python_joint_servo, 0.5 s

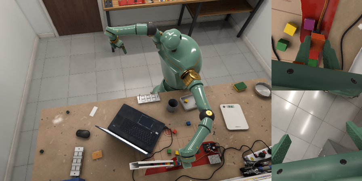R joints 169 -24 145 87 -11 114 87, 505 -266 1023, -28 0 -96, -41 91 12, 110. L joints 129 75 -109 52 131 -121 1, 476 683 853, -11 4 -99, 29 96 1, 24. Torso joints 139. Base. Camera 840 718 2036, -23 -47 -85, -90 44 0
right.servo_j([2.947, -0.411, 2.535, 1.527, -0.184, 1.994, 1.514])
right.gripper.move(0.110)
left.servo_j([2.260, 1.303, -1.907, 0.916, 2.289, -2.114, 0.023])
left.gripper.move(0.024)
torso.move(0.139)
base.move(0.000, 0.000, 0.000)

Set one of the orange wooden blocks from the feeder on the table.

left.servo_j([2.277, 1.329, -1.895, 0.939, 2.292, -2.118, 0.024])
left.gripper.move(0.014)
base.move(0.000, 0.000, -0.001)
